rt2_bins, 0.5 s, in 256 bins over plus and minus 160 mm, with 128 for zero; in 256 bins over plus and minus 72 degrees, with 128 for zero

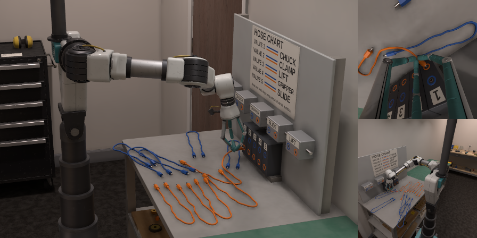R 669 -69 53, 20 -4 -98, 93 33 17, 4, tips 0 -10 200, 10 1 196, -3 -3 196. Base. Camera -233 -2191 1025, 28 90 -34, 96 -29 1

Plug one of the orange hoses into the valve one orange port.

0 128 129 129 128 128 128 255 128 128 128 128 128 128 128 128 128 128 128 128
